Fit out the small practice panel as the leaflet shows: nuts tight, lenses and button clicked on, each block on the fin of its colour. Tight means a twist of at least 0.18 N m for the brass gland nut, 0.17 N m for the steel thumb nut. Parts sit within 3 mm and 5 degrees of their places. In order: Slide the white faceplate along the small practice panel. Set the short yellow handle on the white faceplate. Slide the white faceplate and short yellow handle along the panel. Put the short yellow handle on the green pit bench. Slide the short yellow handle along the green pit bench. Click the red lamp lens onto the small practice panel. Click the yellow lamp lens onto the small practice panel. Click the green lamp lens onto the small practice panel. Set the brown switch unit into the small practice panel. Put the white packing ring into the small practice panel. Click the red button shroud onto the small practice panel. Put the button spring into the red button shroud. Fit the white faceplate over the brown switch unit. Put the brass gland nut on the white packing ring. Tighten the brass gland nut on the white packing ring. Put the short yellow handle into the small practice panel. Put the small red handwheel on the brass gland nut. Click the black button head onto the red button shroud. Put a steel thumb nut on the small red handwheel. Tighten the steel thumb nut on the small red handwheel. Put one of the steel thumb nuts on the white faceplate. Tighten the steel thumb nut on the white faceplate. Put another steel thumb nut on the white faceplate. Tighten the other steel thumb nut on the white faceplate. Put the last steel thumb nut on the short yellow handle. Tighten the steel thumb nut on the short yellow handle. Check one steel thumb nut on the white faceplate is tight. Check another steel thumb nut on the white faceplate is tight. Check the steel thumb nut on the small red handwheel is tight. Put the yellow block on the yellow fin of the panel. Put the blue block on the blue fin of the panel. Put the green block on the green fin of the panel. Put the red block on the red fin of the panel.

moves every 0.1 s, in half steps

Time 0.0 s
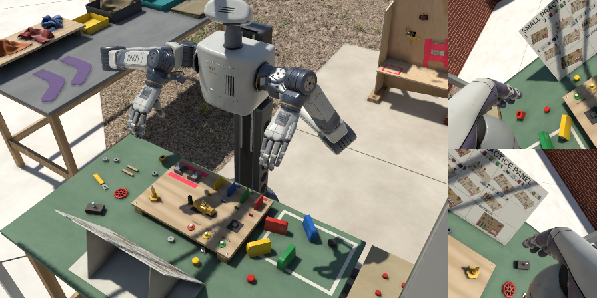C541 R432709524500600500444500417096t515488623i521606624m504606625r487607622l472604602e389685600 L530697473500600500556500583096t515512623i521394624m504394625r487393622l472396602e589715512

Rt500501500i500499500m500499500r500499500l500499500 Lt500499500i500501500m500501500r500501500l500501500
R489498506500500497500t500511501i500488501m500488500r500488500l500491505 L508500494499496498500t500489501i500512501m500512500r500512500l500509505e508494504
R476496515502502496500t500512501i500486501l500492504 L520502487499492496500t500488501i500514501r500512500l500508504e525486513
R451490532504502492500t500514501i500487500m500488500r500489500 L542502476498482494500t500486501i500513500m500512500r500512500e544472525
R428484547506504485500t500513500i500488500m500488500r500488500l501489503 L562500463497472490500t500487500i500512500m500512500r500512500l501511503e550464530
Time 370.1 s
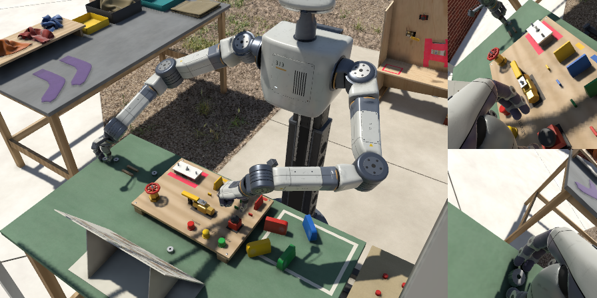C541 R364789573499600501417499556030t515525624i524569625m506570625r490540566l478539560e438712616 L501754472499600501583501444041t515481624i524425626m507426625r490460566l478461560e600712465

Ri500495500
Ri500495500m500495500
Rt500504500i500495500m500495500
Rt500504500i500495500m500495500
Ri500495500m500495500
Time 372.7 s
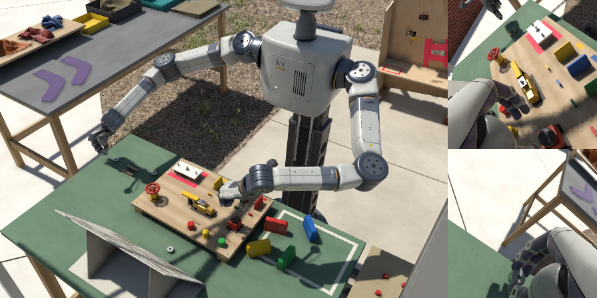C541 R363779573500600500417500556014t515531624i524560625m506560625r490542556l478542551e437707620 L501754472499600501583501444041t515481624i524425626m507426625r490460566l478461560e600712465

R517482482500478500500
R530476470500458500500
R542476456500440500500
R550478450500430500500
R554478449500428500500
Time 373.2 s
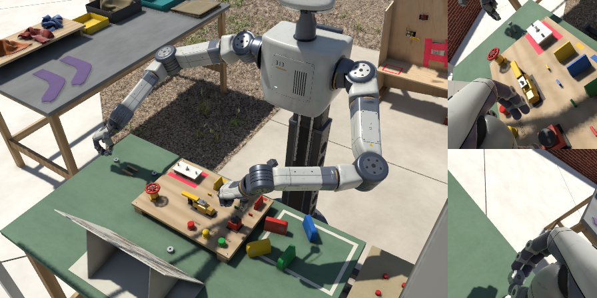C541 R371773565500600501402500521014t515531624i524560625m506560625r490542556l478542551e437702628 L501754472499600501583501444041t515481624i524425626m507426625r490460566l478461560e600712465

R554478446500426500500
R553478447500426500500
R552480446499426498500
R552480446499426498500
R552480446499426498500
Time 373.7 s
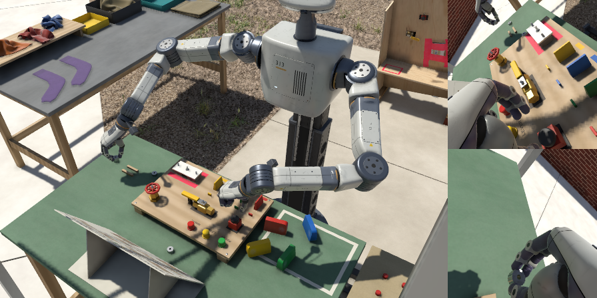C541 R384768552500600501409500459014t515531624i524560625m506560625r490542556l478542551e438697635 L501754472499600501583501444041t515481624i524425626m507426625r490460566l478461560e600712465

R549478445499428498500
R549478445499428498500e495490494
R549480445500426500500e494492489
R549484445500426500500
R549486443499426498500
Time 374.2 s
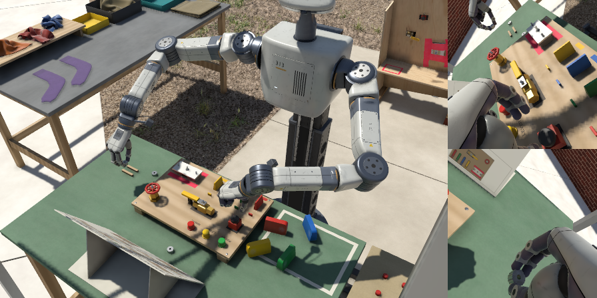C541 R397763538499600501451500413014t515531624i524560625m506560625r490542556l478542551e437696634 L501754472499600501583501444041t515481624i524425626m507426625r490460566l478461560e600712465

R551486441499426498500
R552484446500426500500
R553484447500426500500
R553484447500426500500
R552486446500426500500
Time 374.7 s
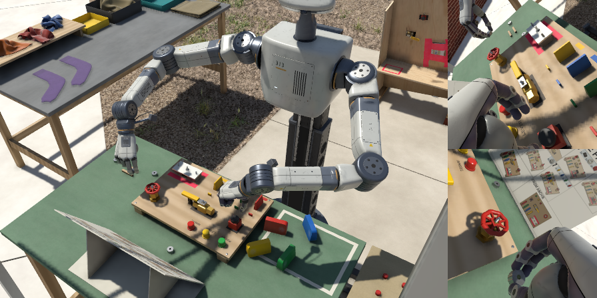C541 R409760524499600500512500401014t515531624i524560625m506560625r490542556l478542551e435701622 L501754472499600500583501444041t515481624i524425626m507426625r490460566l478461560e600712465

R547486447500426500500t503512497i499494499r500501500
R550488447500426500500
R553486447500426500500e501508406
R551492451500430500500e504502406
R543496455500438500500
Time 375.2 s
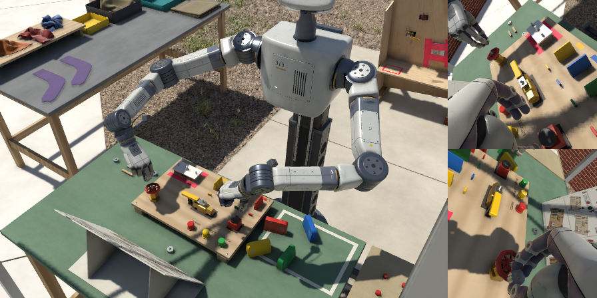C541 R422756511499600499568500427014t517532624i524561626m506560625r490543556l478542551e435704601 L501754472499600501583501444041t515481624i524425626m507426625r490460566l478461560e600712465

R530508467500456500500
R517512479500474500500t500511496i498493497
R506512495
hold
hold
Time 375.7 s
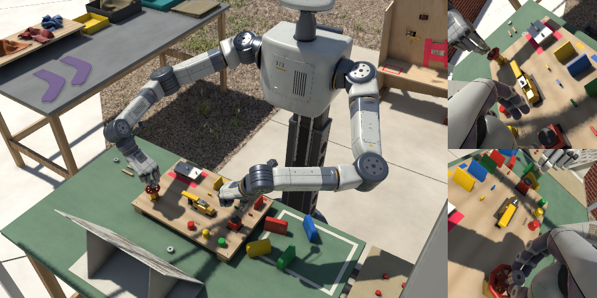C541 R426758507500600499582500443014t515531624i524560625m506560625r490543556l478542551e437706591 L501754472499600501583501444041t515481624i524425626m507426625r490460566l478461560e600712465

R500500500
hold
R499502498
R499506498502498499500
R499512498
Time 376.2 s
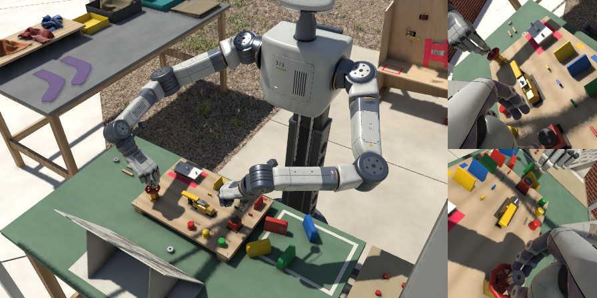C541 R426759506500600500583500444014t515531624i524560625m506560625r490543556l478542551e437706590 L501754472499600501583501444041t515481624i524425626m507426625r490460566l478461560e600712465

R500514500
R500514500
R502512499
R502512499
R500510500
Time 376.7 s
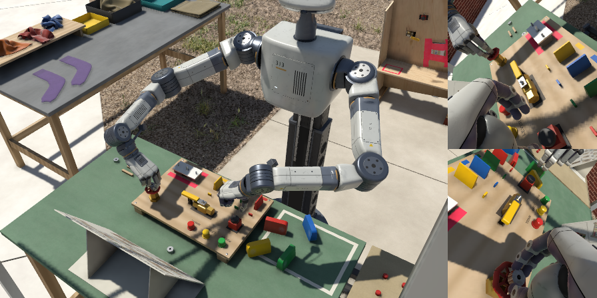C541 R426762506500600500583500444014t515531624i524560625m506560625r490543556l478542551e438707589 L501754472499600501583501444041t515481624i524425626m507426625r490460566l478461560e600712465

R500508500
R500506497
hold
Ri499495499
hold
hold
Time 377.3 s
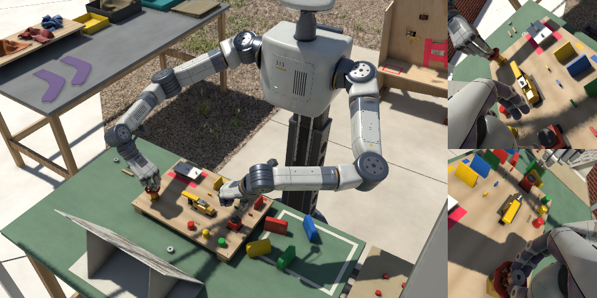C541 R426763506500600500583500444014t516531624i524560626m506559625r490543556l478542551e438708589 L501754472499600500583501444041t515481624i524425626m507426625r490460566l478461560e600712465

R499504498500544500500
R499504498500588500500
R498504501498608501500e485492606
R498504501498600501500
R500504500498594501500
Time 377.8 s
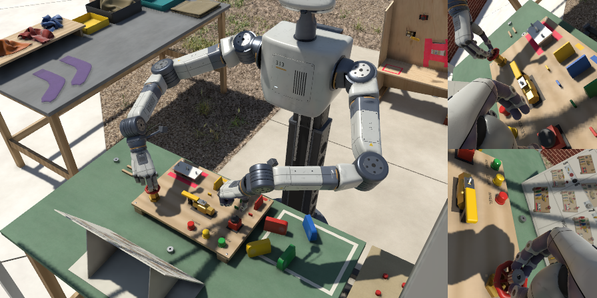C541 R426763507499600500528500404014t515531624i524560626m506559625r490543556l478542551e436706606 L501754472499600501583501444041t515481624i524425626m507426625r490460566l478461560e600712465

R502504499498588501500
R502504499500586500500
R502504499499586498500
R502504499500588500500t503511498
R502504499498592501500
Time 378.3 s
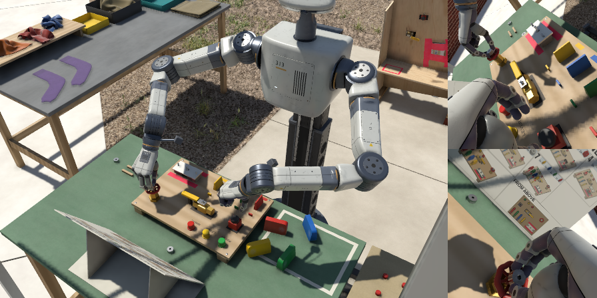C541 R426763507499600501456500410014t514531624i524560626m506559625r490543556l478542551e435706611 L501754472499600501583501444041t515481624i524425626m507426625r490460566l478461560e600712465

R502504499501602502500
R502504499500612500500
R502504499501618502500
R502504499501618502500
R502504499501618502500t504512497i499494498
